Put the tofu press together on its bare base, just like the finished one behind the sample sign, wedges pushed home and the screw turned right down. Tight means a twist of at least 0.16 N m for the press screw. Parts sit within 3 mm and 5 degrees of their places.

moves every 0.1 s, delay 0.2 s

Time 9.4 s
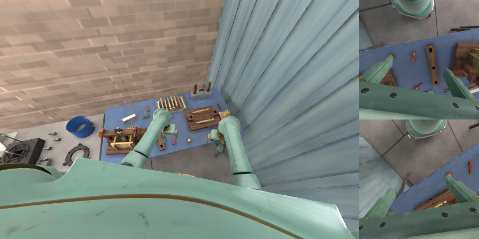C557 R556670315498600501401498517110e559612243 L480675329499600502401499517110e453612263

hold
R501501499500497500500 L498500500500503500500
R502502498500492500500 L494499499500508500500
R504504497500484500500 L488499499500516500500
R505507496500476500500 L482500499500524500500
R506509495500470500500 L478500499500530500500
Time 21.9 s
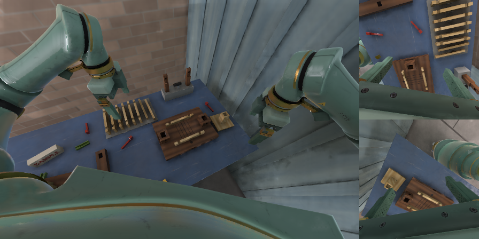C557 R564591300499600499466498406110e620565263 L450584320501600501500499600110e388557295

L496505503500494500500
L491511506500487500480e492500492
L485518511500478500500e487498487
L480524515500471500460
L477529518501466500460
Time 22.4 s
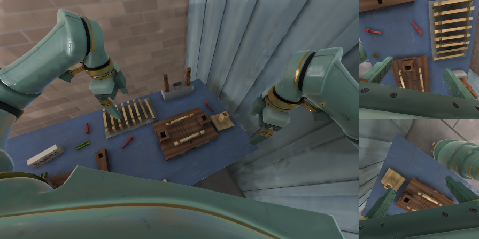C557 R564591300499600499466498406110e620565263 L448587321501600501490499600096e386557294

L476532519501464500463
L475533519501463500500
L475533520501462500500
L475531519501463500500
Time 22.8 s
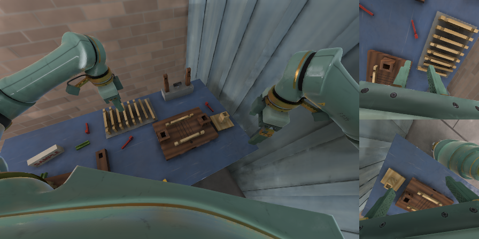C557 R564591300499600499466498406110e620565263 L438599328501600502444499583023e382560287

L475531519500463500500e499512492
L476531519500463500500
L477531519501463500500
L476531519501463500500
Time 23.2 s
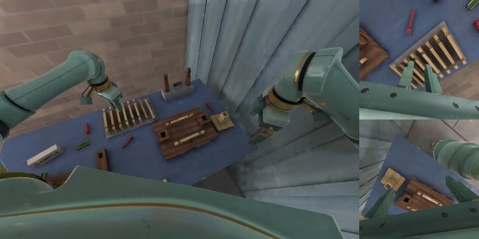C557 R564591300499600499466498406110e620565264 L427614337499600501408499539024e381564283

L476531519501464500500
L480529517501469500500
L484525514501474500500
L490521508501483500500
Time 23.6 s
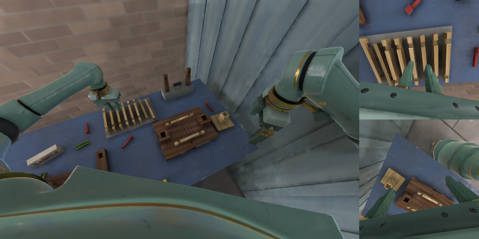C557 R564591300499600499466498406110e620565264 L416628345499600501401499484024e382568282

L495518503501492500500
L499511501
hold
hold
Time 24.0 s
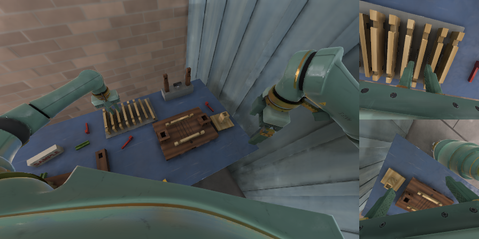C557 R564591300499600499466498406110e620565264 L411639349498600501409499458024e385573283

hold
hold
hold
L500508499
L500517498
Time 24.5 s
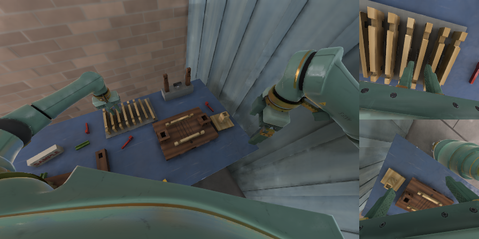C557 R564591300499600499466498406110e620565264 L411639349498600501409499458024e385573283

L500520498500500501500
L500518498
L501511499
L501505499501500500476
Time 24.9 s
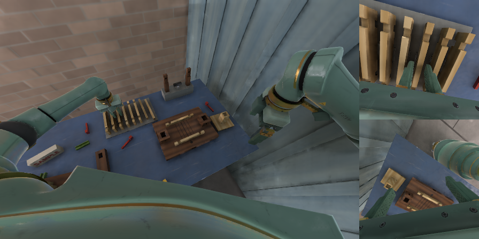C557 R564591300499600499466498406110e620565263 L411647348498600501409498458024e387576282

hold
L499500500500500500500
hold
L500498500
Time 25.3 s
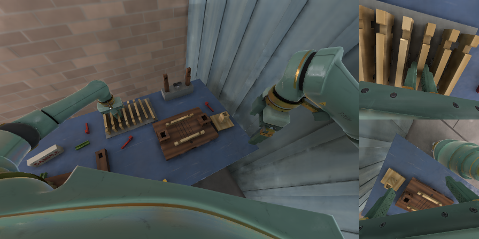C557 R564591300499600499466498406110e620565264 L412648348498600502409499458011e388577282

L500489499
L502479498
L510471496
L520466493
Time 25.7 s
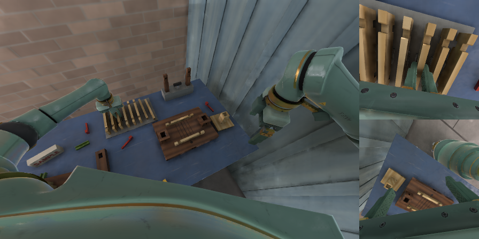C557 R564591300499600499466498406110e620565263 L412645348498600502409499458011e387576282

L534470488
L545477484
L552484482e512506510
L556490481
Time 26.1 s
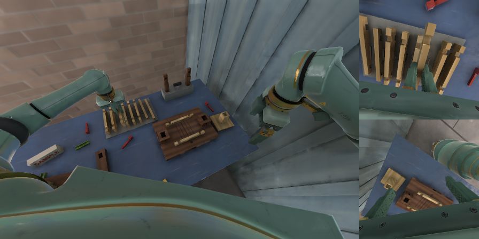C557 R564591300499600499466498406110e620565264 L423632344497600502409498458011e385571283

L557493480
L556494480
L556494480
L556493481
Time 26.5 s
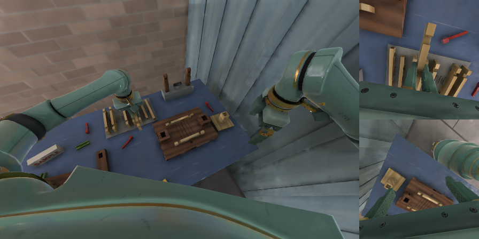C557 R564591300499600499466498406110e620565263 L447628336497600502409498458011e391574288

L556492481e535508520
L556493481e538508519
L554496481e540506517
L549501482e539506513
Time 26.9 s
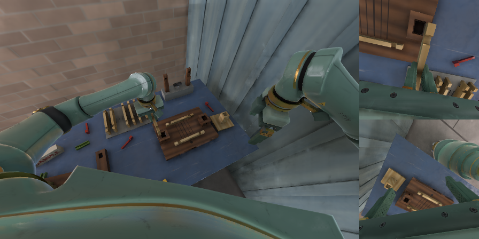C557 R564591300499600499466498406110e620565263 L472625327497600502409498458011e405578297

L538509486
L526517490
L514520494
L505519498
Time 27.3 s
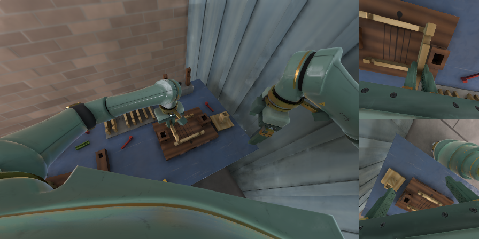C557 R564591300499600499466498406110e620565264 L491628321497600501409498458011e421581303

L501511500500500499500
hold
hold
hold
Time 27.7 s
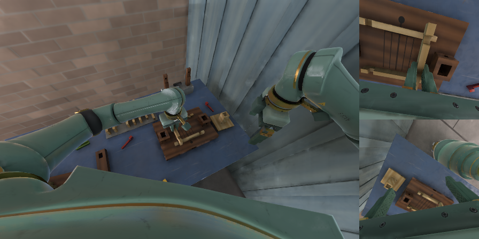C557 R564591300499600499466498406110e620565263 L494634320498600501409499458011e425585301

hold
L499501499
L499503499
L499504498
L499505499
L499505500
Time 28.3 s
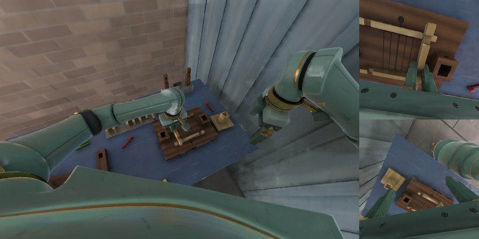C557 R564591300499600499466498406110e620565263 L494635320498600501409499458011e425586300

L500504500
L500504500
L500505500
L500505499
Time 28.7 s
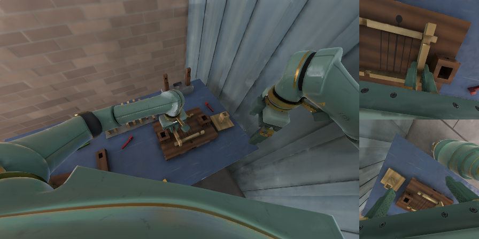C557 R564591300499600499466498406110e620565263 L493637319498600501409499458011e425587299

L500505499
L500505500
L500505500
L500505499
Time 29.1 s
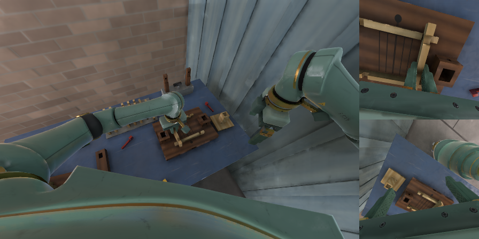C557 R564591300499600499466498406110e620565263 L493639319498600501409499458011e425588298

hold
L500500500
hold
hold
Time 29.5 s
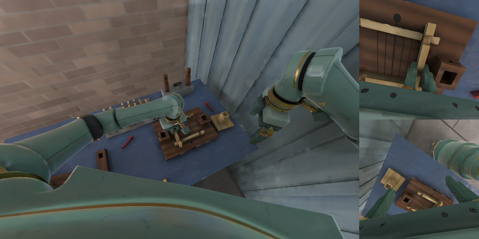C557 R564591300499600499466498406110e620565264 L493641320498600501409499458011e425589298

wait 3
L500499499500500500514
L499500499500500500512
L499500500
R506499498 L500494500
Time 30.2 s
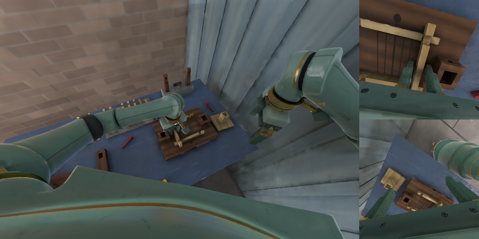C557 R564591300499600499466498406110e620565263 L493641319498600501409499458025e425589298

R516500497e511495487 L499484500
R528500495e518490477 L493478503
R538500495e523486468 L484477507
R536500495e521485469 L470482513
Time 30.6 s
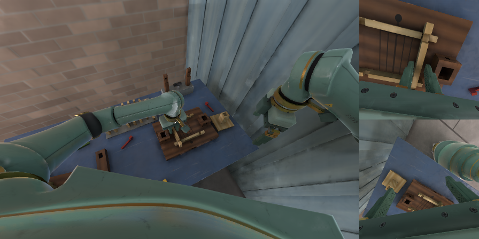C557 R569591299499600498466498406110e622564261 L493637320498600501409499458023e425587299

R527500496e515487476 L455491519
R516499498e508491486 L447498523
L445502523
L446504523
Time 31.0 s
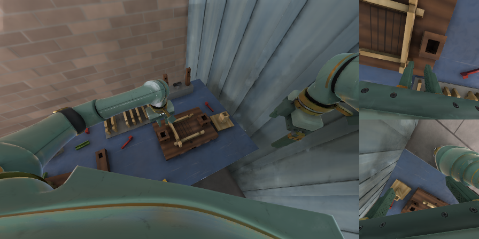C557 R583591297498600499466498406110e631559248 L477630327498600502409499458023e413582299

L447504524
L447504524
L446504523e480494487
L446504523
